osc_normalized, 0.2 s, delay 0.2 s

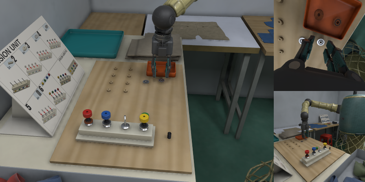R 698 -37 864, 0 0 -100, -93 -38 0, 40. Base. Camera 374 843 1426, 36 -73 -58, -90 -44 0

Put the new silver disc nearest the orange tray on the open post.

[-0.002, -0.002, -0.097, 0.000, 0.000, 0.000, 0.29, 0.000, 0.000, 0.000]
